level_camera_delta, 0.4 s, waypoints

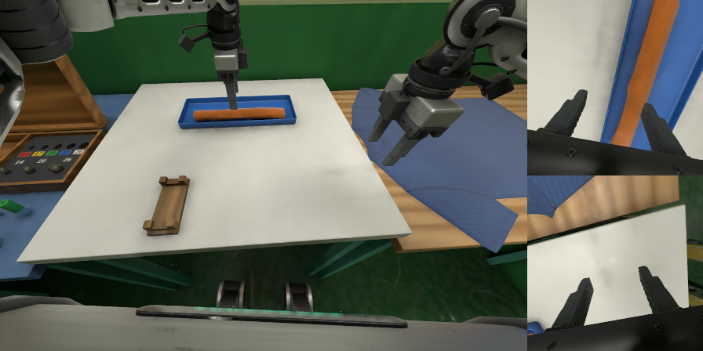R 244 254 263, 0 100 0, 5 0 -100, 60. L -83 259 471, 0 100 4, -6 -4 100, 70. Base. Head 2 53. Camera 367, 0 80 60, 100 0 0

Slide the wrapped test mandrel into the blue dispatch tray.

R500500500 L502481478496501500500 B500500500
